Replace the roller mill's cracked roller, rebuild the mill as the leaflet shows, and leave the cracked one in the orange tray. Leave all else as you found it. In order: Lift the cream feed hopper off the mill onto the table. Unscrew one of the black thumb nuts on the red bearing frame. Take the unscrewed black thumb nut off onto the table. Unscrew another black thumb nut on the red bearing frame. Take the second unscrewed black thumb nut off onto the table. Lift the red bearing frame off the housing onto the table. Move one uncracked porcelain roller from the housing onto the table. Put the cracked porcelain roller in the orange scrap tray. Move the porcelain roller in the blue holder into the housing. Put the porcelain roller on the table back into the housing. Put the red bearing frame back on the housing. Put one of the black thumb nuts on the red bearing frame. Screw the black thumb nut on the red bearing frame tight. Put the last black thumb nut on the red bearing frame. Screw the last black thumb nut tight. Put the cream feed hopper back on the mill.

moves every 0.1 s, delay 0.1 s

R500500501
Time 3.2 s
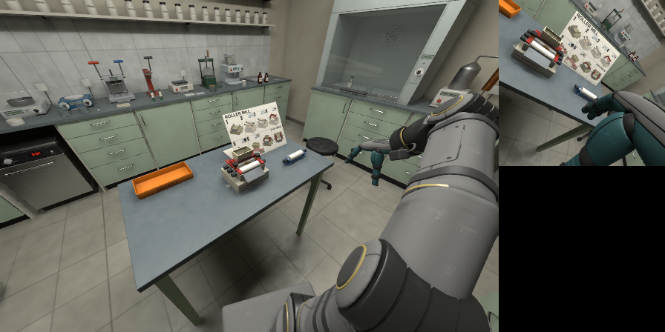C538 R578572341502600503474497597080t513490603i518589604m503589605e537553260 E487538

hold
R500501501e500495498
Re499490496
Re499484494
Re499480494
Re499478493
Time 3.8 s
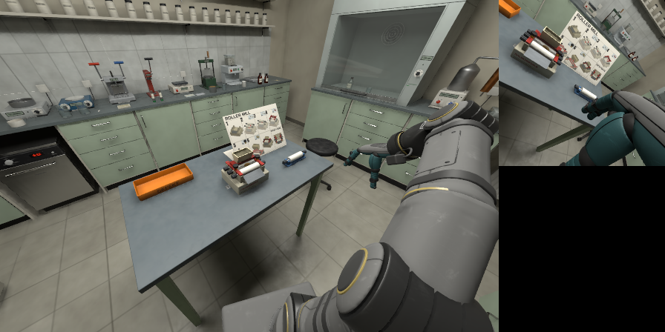C538 R578575341501600503474497597080t513490603i518589604m503589605e537554259 E487538

Re499478494
R500500501e499480495
R500499501e499484497
Re500490498
hold
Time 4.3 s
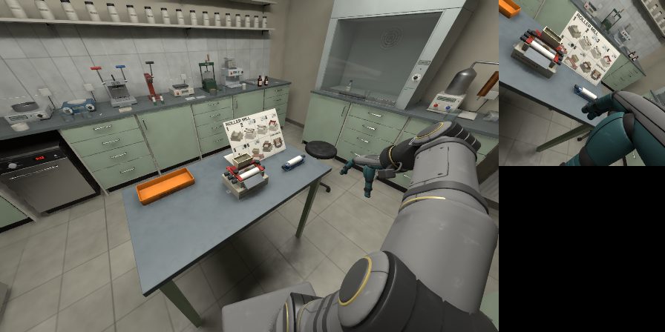C538 R578584341501600503474497597080t513490603i518589604m503589605e536554257 E487538

hold
hold
B501500501
B507497508
R500500501 B517491521
B530485536
